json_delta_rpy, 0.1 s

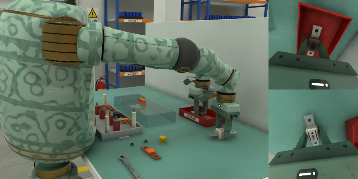R 622 -61 21, 0 0 -100, -5 100 0, 42. L 629 143 28, 0 0 -100, 96 28 0, 35. Base. Camera 117 -886 392, 19 96 -22, 98 -20 0

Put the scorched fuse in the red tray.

{"right": {"position": {"x": 0.6, "y": 0.2, "z": -0.3}, "grip": 0.02}, "left": {"grip": 0.46}}
